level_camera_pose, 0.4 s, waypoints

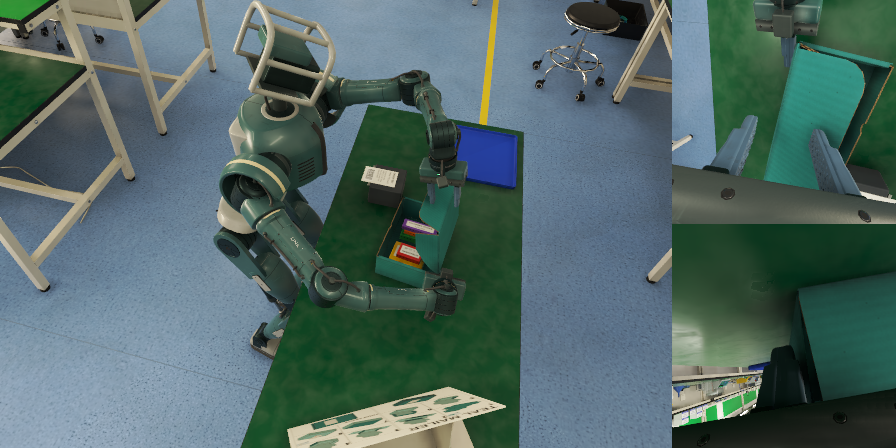R 346 1168 823, 21 57 79, -97 0 26, 0. L 313 926 892, 21 97 -9, -90 23 37, 53. Base. Camera 1215, 2 76 65, 100 -3 0
R586792456521557579403500526000 L578731473521597491410523537053 B500500500

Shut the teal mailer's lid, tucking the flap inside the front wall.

L570737476523597491410525537053
